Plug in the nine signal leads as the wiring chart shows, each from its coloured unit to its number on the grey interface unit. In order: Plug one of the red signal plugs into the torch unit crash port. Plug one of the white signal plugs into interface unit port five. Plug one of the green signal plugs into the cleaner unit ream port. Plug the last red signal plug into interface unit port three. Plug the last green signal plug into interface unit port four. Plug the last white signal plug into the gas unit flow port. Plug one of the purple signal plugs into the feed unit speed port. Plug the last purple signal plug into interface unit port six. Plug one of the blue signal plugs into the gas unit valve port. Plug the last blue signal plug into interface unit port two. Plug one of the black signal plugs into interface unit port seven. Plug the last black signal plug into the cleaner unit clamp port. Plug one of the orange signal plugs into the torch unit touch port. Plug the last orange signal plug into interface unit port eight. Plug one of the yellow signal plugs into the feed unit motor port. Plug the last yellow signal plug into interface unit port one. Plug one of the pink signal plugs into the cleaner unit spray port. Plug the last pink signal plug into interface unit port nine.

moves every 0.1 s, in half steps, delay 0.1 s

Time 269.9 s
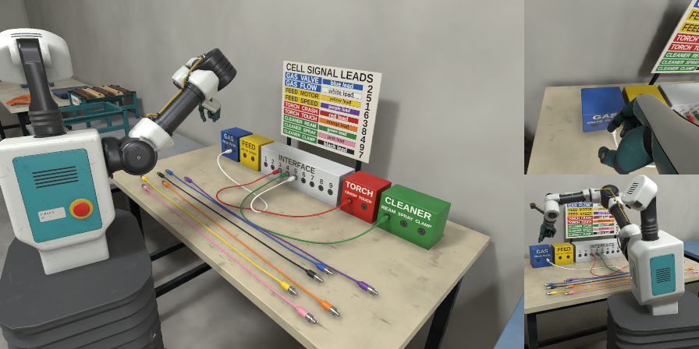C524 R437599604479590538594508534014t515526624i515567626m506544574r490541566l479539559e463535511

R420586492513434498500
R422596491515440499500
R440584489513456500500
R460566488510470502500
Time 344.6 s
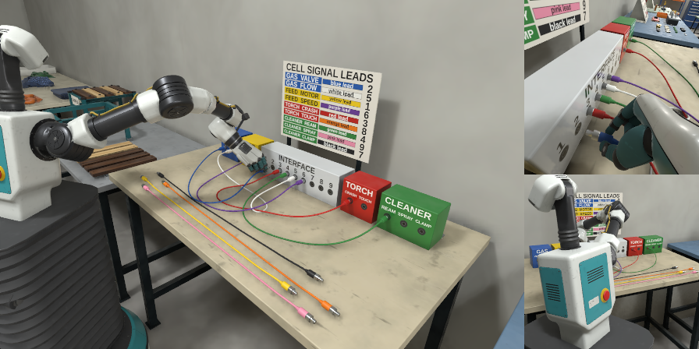C524 R496630553536587534568500427003t517534624i516559626m506545562r490543556l478542551e432549494

R512498509
R514496509
R508496507
R503496503
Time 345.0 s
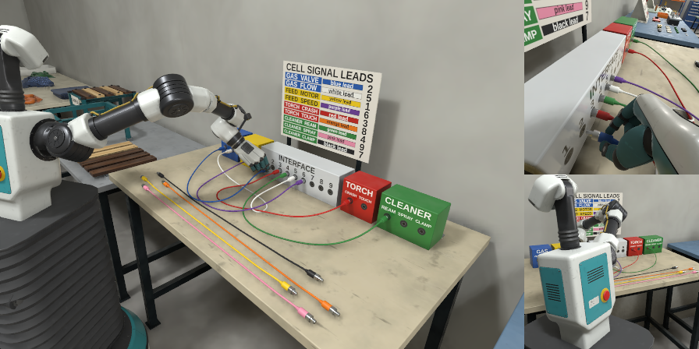C524 R499631555536587534568500426003t517534624i516559626m506545562r490543556l478542551e432549498

R501496503
R502494501503500499500
R501494503
R501496503
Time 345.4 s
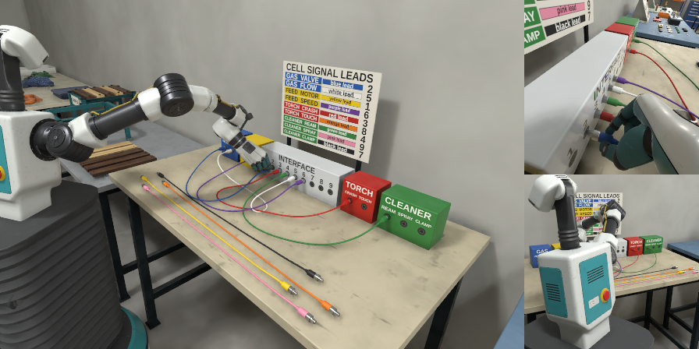C524 R500630556537586535568501427003t517534624i516559626m506545562r490543556l478542551e432549498

R501496503
hold
Rt501512496i501487495
Rt502514495i502484494
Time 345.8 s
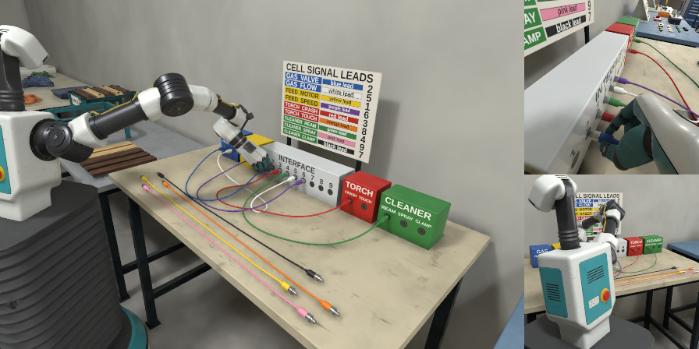C524 R500630556537586535568501426003t516534624i516559626m506545562r490543556l478542551e431549499

Rt502517494i503482493
Rt502515495i502485494
R497496503500504500500t503522491i504477490m500500501
R493494508500510500500t504529487i506471485
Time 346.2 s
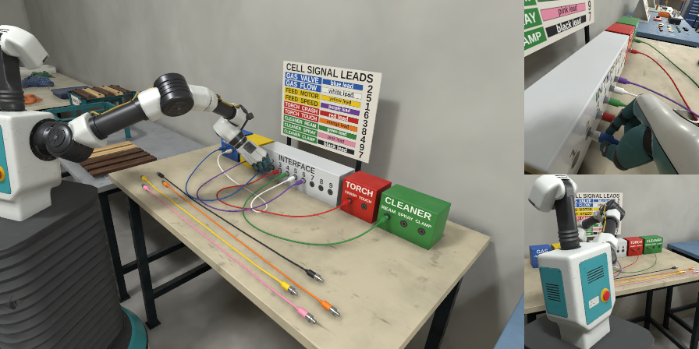C524 R500631557537586534567501426003t516535624i516559625m506545562r490543556l478542551e431549500

R495496509500510500500t504526489i505474488
R500496506500502500500t504528487i505471485
R504498499500496500500t504531485i507468483
R510498497501494498500m500500499
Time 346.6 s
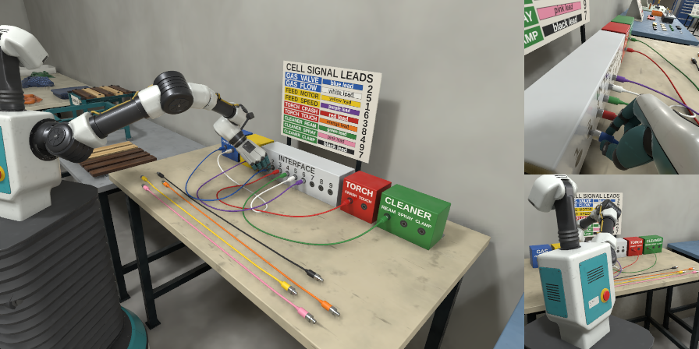C524 R500631557538587533565501424001t517536623i516558625m506545563r490543556l478542551e430548503

R507498498501498498500
R503496503500508500500
R498494510500516500500
R497494514500518500500
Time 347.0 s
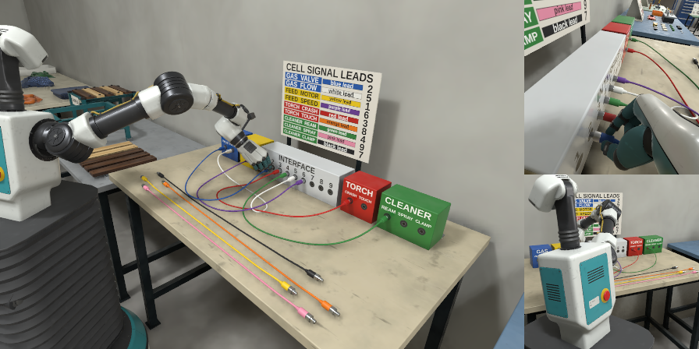C524 R501631558539587531561500421001t514536623i516558625m506545562r490543556l478542551e430548506

R498494512
R504494506501500498500
R508494503501494498500
hold
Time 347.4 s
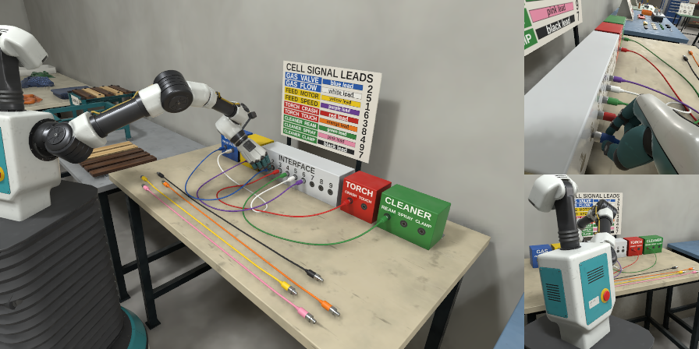C524 R501630558540587530559500419000t514536623i516559625m506545562r490543556l478542551e429548508

hold
Rt509530486
hold
R502496505502498501500
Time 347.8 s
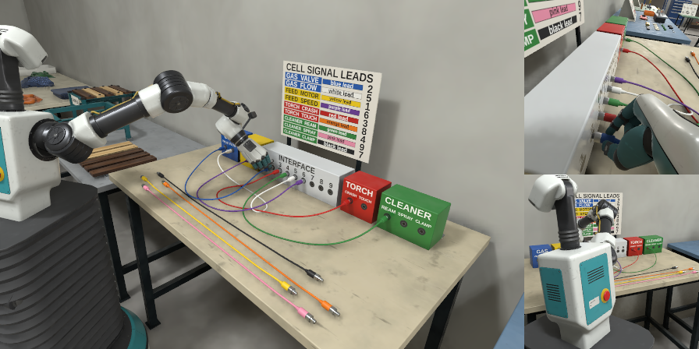C524 R501630558540587530559500419001t514536623i516558625m506545562r490543556l478542551e429548508

R507494505503494499500
R510494502501490498500
R509496505501496498500
R503498510500506500500
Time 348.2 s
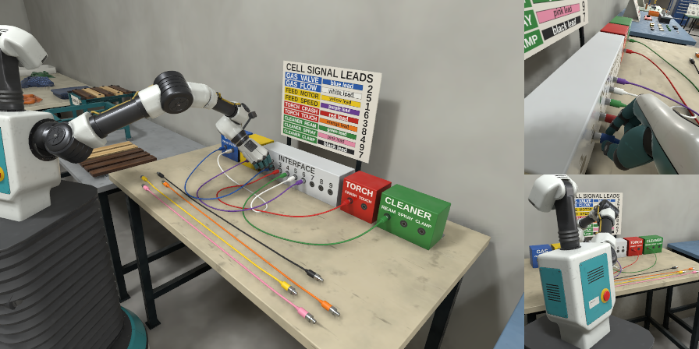C524 R502630558539587531562500422001t514536623i516558625m506545562r490543556l478542551e430549507

R501498515501512498500
R499498515501510498500
R503500510503502499500
R507502505502492501500
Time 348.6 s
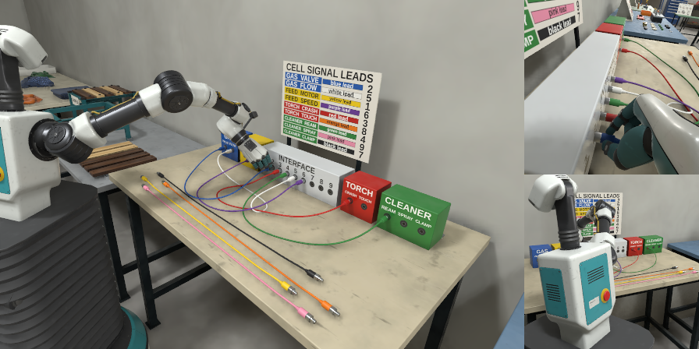C524 R502630559541587529557500418000t514537623i516559625m506545562r490543556l478542551e429549511

R509502499502488501500
R509500499501488498500t510530486
R508500503501496498500
R504498508501504498500
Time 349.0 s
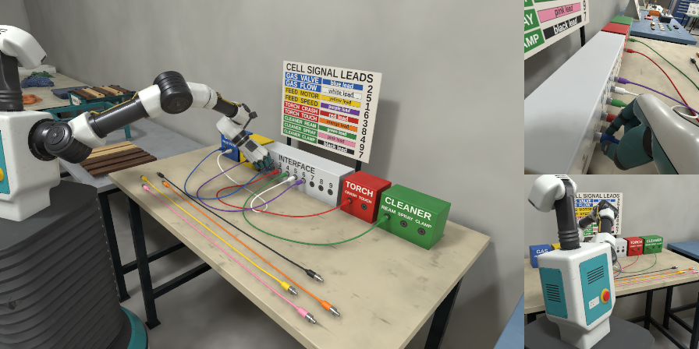C524 R502630559539586532562501422001t515536623i516558625m506545562r490543556l478542551e430549507

R501498509500506500500
hold
hold
R499496502t508524490i505475489
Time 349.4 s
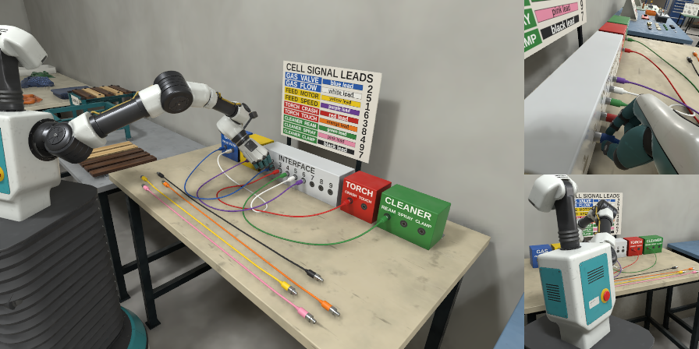C524 R502630559540587530560500420000t515536623i516558625m506545562r490543556l478542551e429549509

R496496499t502508497i501491497
R496496499t500499500i500501500
R494492498t500497500i500503500
R491476495t500495500i499504500
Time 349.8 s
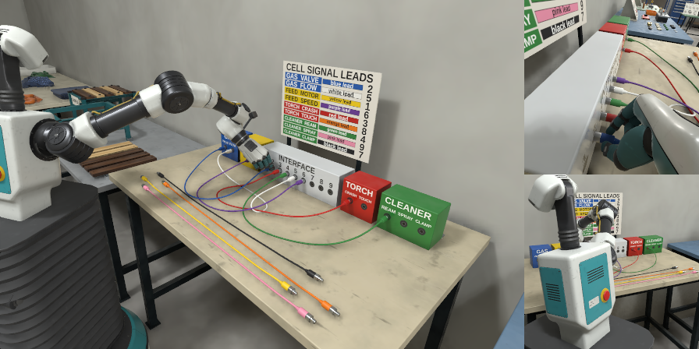C524 R502630559540587530560500420004t514534624i515561626m506545562r490543556l478542551e429548508

R487458489500498500500t501492500i500506499m500499505r500500503l501498504
R478444479500494500500t500494501m500499504r500499504l500499503
R472442471500490500500i500503500m500499508r500498507l501498506
R468448465500488500500m500500504r500499504
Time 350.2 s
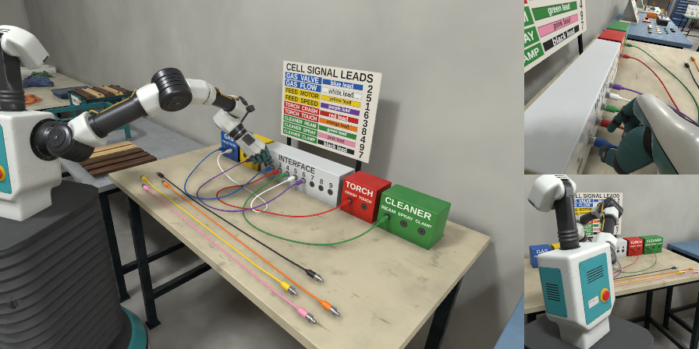C524 R498621556538587532563501423014t515527624i515567625m507544567r490541560l478540554e430545497

R469458468500486500500r500501504l500500503
R479476482m500500502r500500502l500500502
R489490494r500500502l500500502
Rm500500502l501499502
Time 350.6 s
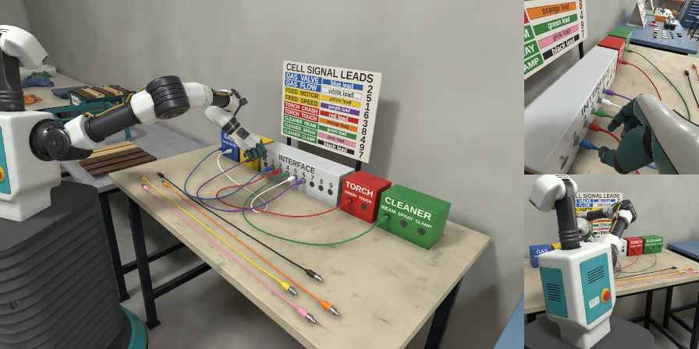C524 R494616551536586535568501427014t515527624i515567625m507543571r490541564l478540558e431547485

Rm500500502r500500501
Rm500500502r500499501
Rm500500502 B499500501
Rm500500502r500499501 B494498506
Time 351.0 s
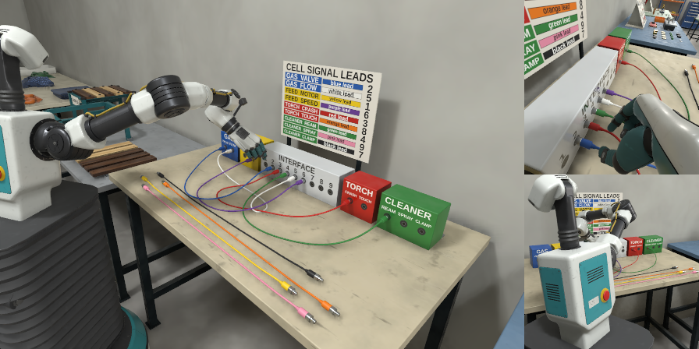C524 R494616552536587534568501427014t515527624i515567625m507543573r490540565l479539559e431547485

B488496512
B482494518
B475492523
B469490530
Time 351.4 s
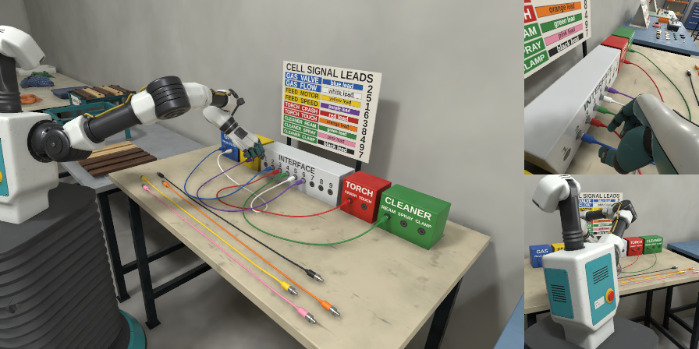C524 R491616553535587536571501430013t515527624i515567625m507543574r490540566l479539559e432548482

B463488536
B458486540
B454484545
B450483549
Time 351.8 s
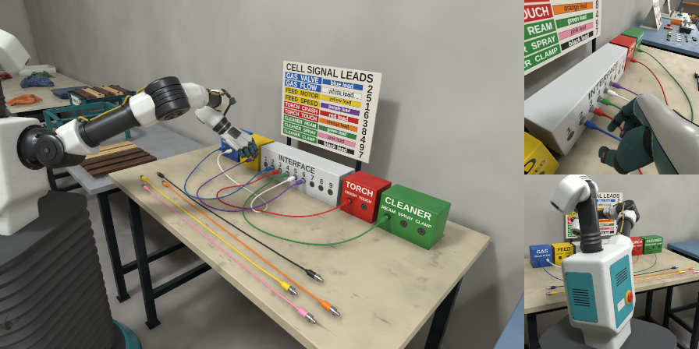C524 R483616556530587540579501438013t515527624i515567625m507543574r490540566l479539559e433548479

B446481553
B443480555
B440479559
B439479559
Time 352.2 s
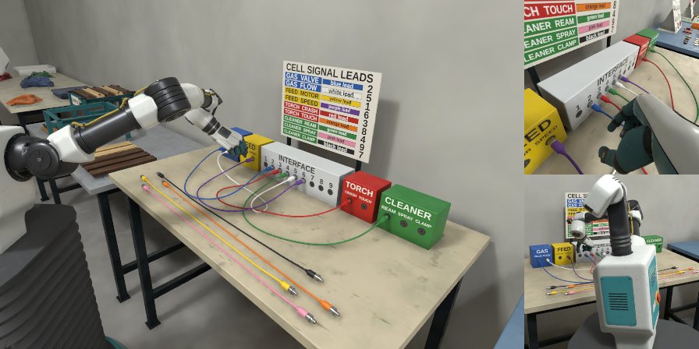C524 R472616558524587544588501452013t515527624i515567625m507543574r490540566l479539559e434547474

B437478561
B437477562
B438477561
B437477561
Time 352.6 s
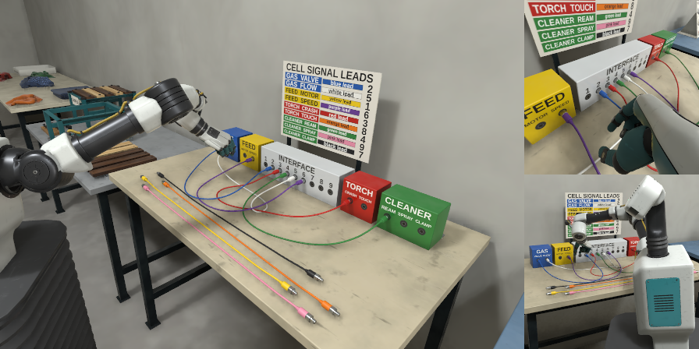C524 R459616558515587548595501468013t515527624i515567625m507543574r490540566l479539559e437547469

B440479559
B443480556
B445481554
B449482550
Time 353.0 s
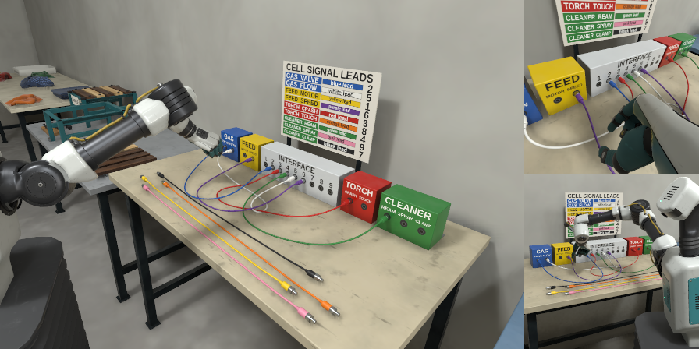C524 R448616556507587550599501485013t515527624i515567625m507543574r490540566l479539559e440547465

B452483547
B456485542
B461487537
B467489532
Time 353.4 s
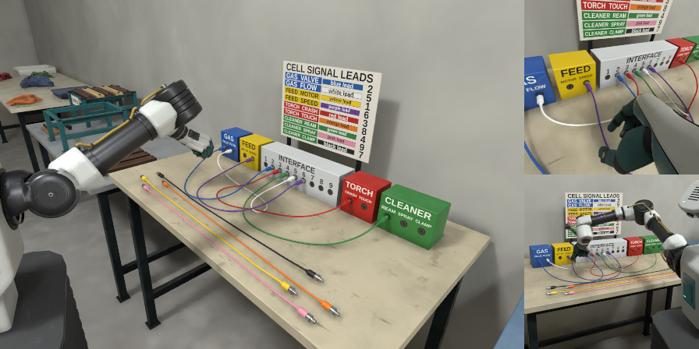C524 R440616553501587550600501497013t515527624i515567625m507543574r490540566l479539559e443547462

B473491527
B480494520
B486496514
B491497509
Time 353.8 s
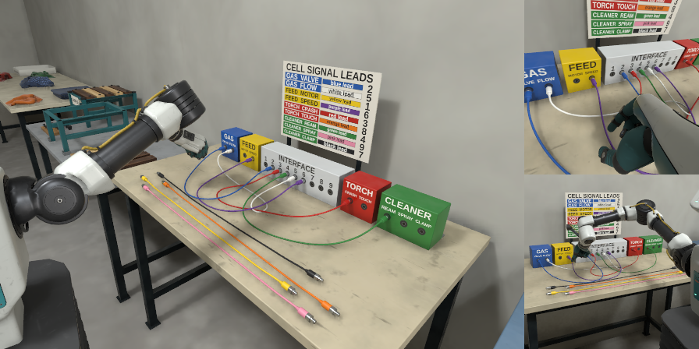C524 R435616551498587550600501504013t515527624i515567625m507543574r490540566l479539559e445547461

hold
hold
hold
hold
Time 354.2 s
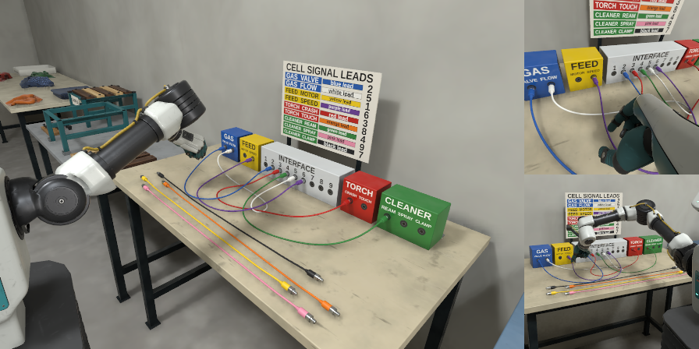C524 R435616552497587550600501504013t515527624i515567625m507543574r490540566l479539559e445547461

hold
hold
R478502501500482500500
R456510505498464499500
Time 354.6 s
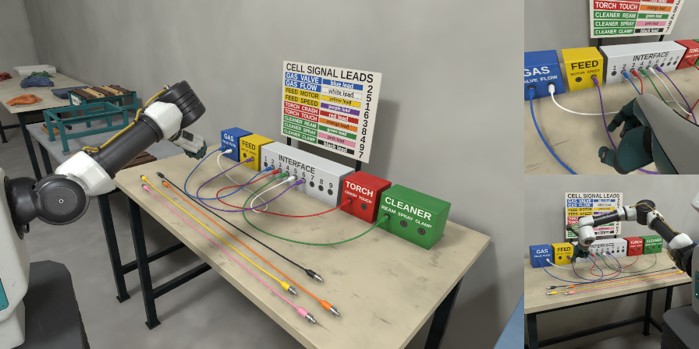C524 R433616552495587550600501508013t515527624i515567625m507543574r490540566l479539559e446547460

R435516504497452501500
R425518502499446502500
R420514499502442501500
R423510495502444501500
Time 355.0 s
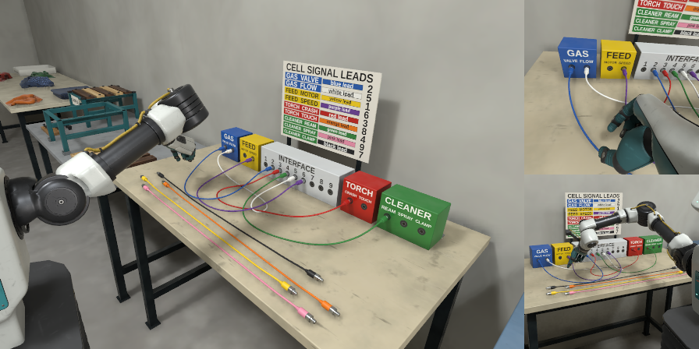C524 R418620553478587544590501543013t515527624i515567625m507543574r490540566l479539559e448550459

R432504493502452501500
R448502492504464499500
R470498494504480499500
R489498496502492501500
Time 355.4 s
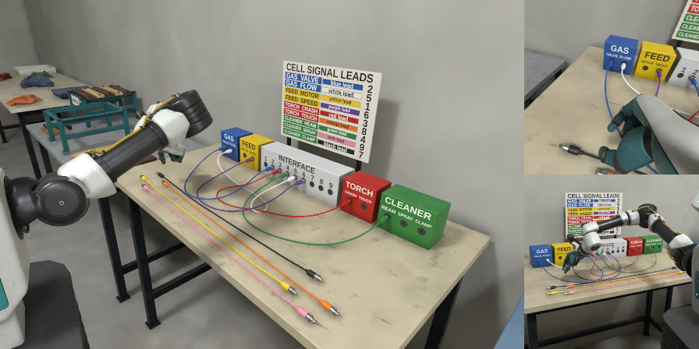C524 R407622552468587538576500565013t515527624i515567625m507543574r490540566l479539559e450552459

hold
hold
hold
hold
R494508521t501501500i500499500
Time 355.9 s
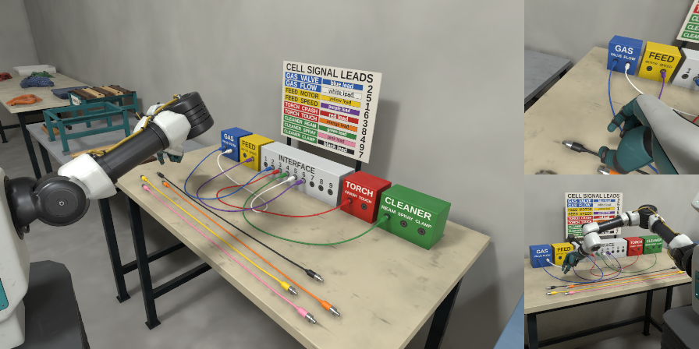C524 R407622552467586538575500566013t515527624i515567625m507543574r490540566l479539559e451553458

R487520548t501506499i501495499m500501499r500500499
R481530565498498499500t501501500i500499500m499501500r500501500
R478534566t500506499i500494499m499500499r500500499
R487542548t499498500i499501500m500500501r500500501
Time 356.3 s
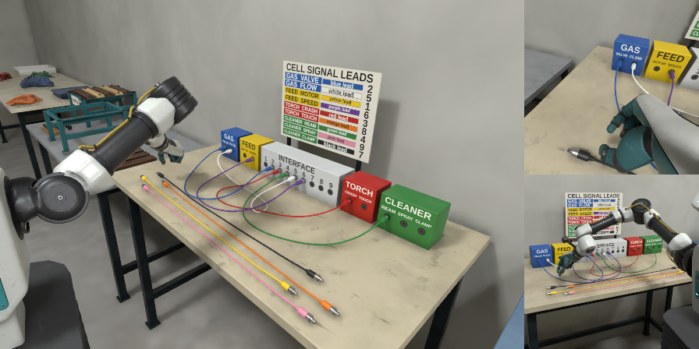C524 R404627562467587537575501566009t515530624i516564625m506544574r490540566l479539559e432545469

R490546526
R489538500502500501500t500497501m500500501
R480524484
R473510473
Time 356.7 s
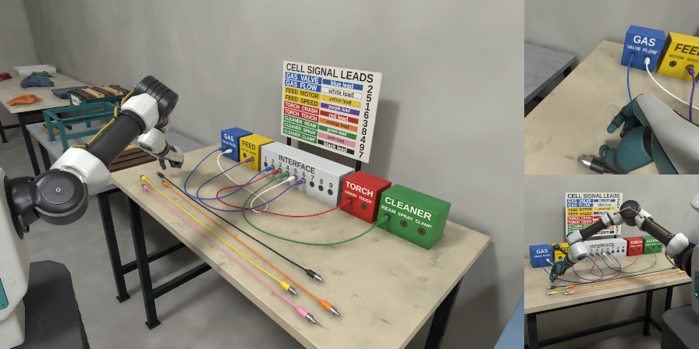C524 R402636567466587537575501567011t515529624i515565625m506544574r490540566l479539559e424547474

R472504473
R478506479
R488512487
R496518494
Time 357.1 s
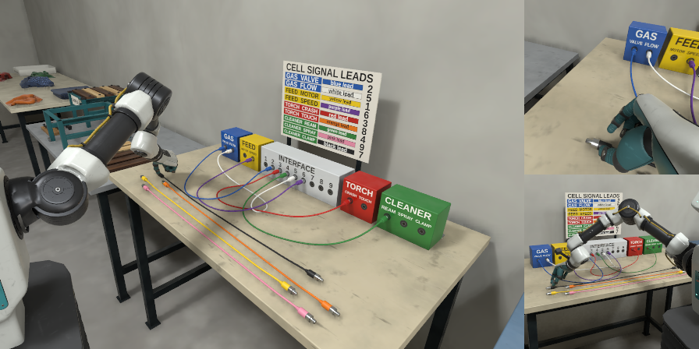C524 R397638563467587537575500567011t515529625i515565625m506543574r490540566l479539559e420545475

R498516495
R499510496
hold
hold
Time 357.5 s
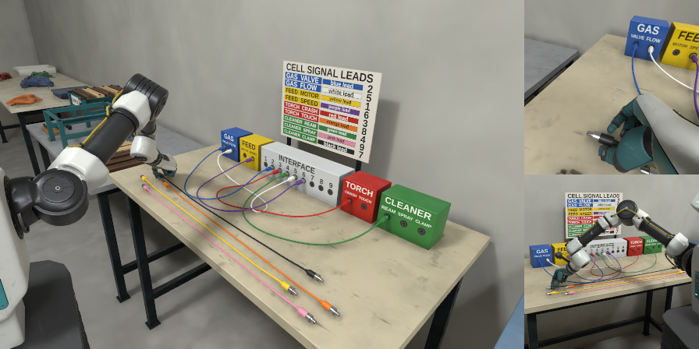C524 R396641563466587537575500567011t516529625i515565625m506543574r490540566l479539559e419546476

hold
Rt499507500i500497501
hold
Ri500496500
Rt499507499i501493499
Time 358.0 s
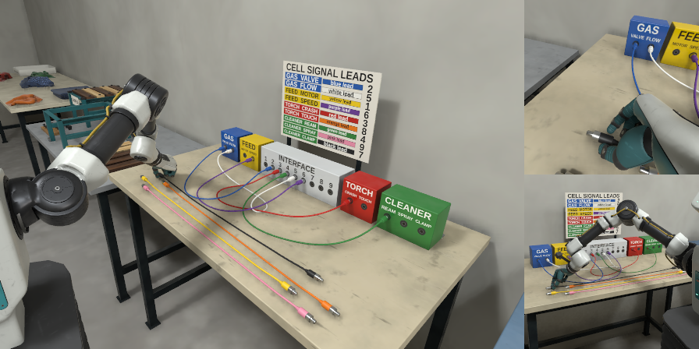C524 R397641563466587537575500567005t516534625i515563626m506543574r490540566l479539559e419546476

Rt499501499i501495499
Rt500510496i502490497m500500499r500500499l500500499
Rt501519493i503483494m500500497r500500497l500500498
Rt502527489i504477490l501500497
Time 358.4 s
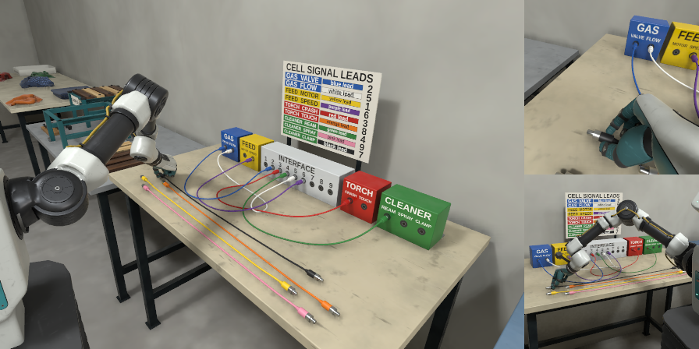C524 R397641563466587537575501567003t516534624i516560626m506543574r490540566l479539559e419546476

Rm500500497r500500497
Rt502524490m500500497r500500497l501501497
Rt501517494i503484494m500500497r500500497
R499496497t500511497i501490497m500500497r500500497l500500498
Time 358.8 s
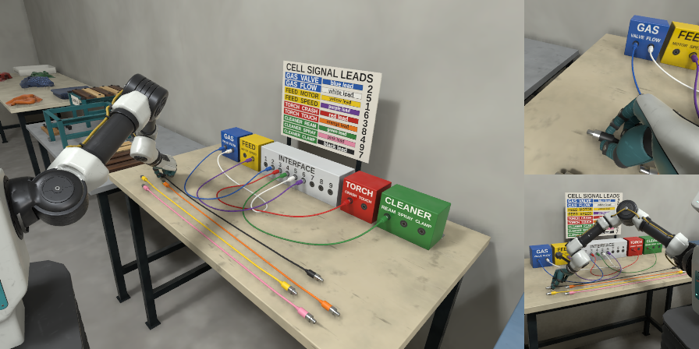C524 R397641563466587537575500567001t516536624i516560625m506544570r490540562l479540556e419546476

Rm500500497r500500497l500500498
R498494499m500500497l500500498
Rt501513496i502488496m500500497r500501497l500501498
Rt501512496i502489496m500500497l500501498
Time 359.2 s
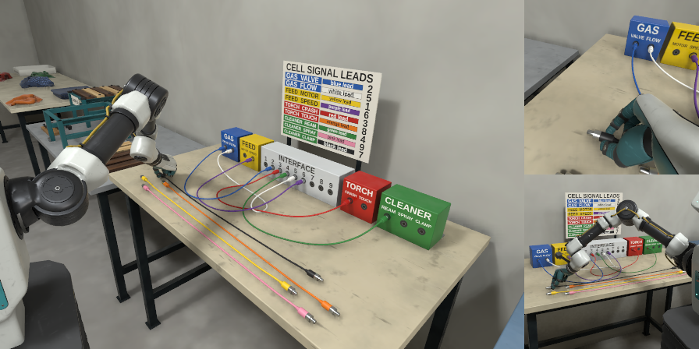C524 R396641563467587537575500566002t516536625i516561626m506544566r490540559l479540553e419546476

R499494496m500500497
Rm500501498r500501499l500501499
hold
hold
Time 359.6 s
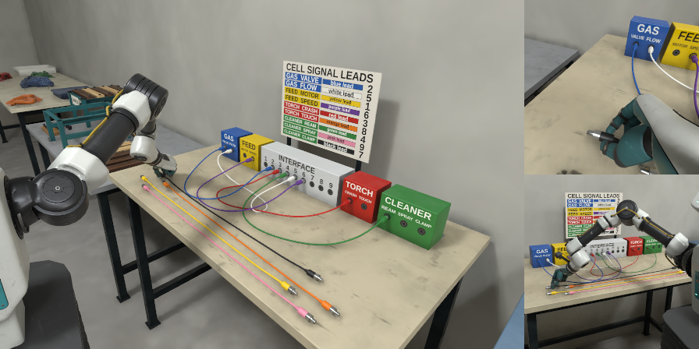C524 R396641563467587537575500567002t516536624i516561625m506544563r490541557l478541551e419546476

R501474498t501511496r499501499
R503450497
R516434486500510500500
R534436476500524500500
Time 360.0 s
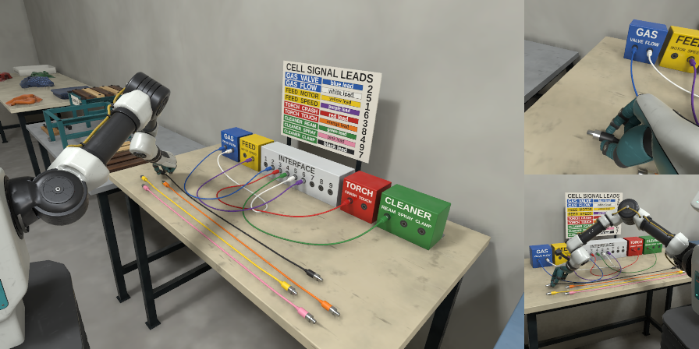C524 R397635563467587537575500566002t516536624i516561625m506545563r490542556l478541551e424543472

R562452465500544500500t502512496i501487496r500501500
R584472456500562500500t502515495i502485495
R597484450500572500500t502517494i502483494
R603486450500576500500t502519493i503481493
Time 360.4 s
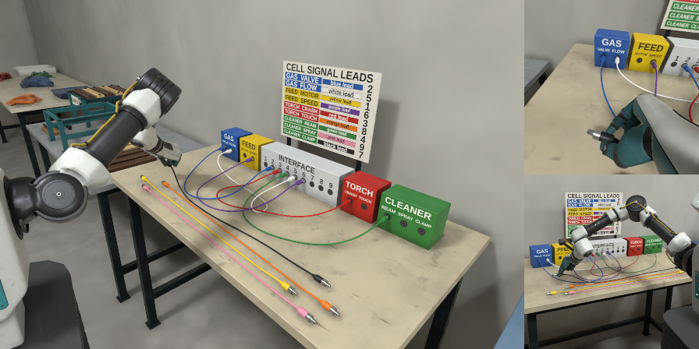C524 R411627556481586546593501537002t516536624i516561625m506545563r490543556l478541551e432542467

R601484451500576500500t503522492i504479492
R598480453499574497500t503524490i505476490
R599480455499574497500
R599482455499572497500
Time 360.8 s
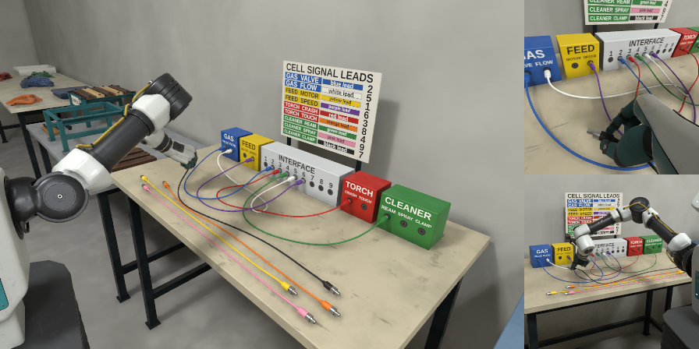C524 R433624547506587550599501486001t517537624i515560625m506545563r490543556l478541551e438545465

R585486460500562500500
R565488466500548500500
R537492479501528498500
Rt501519493i504479492
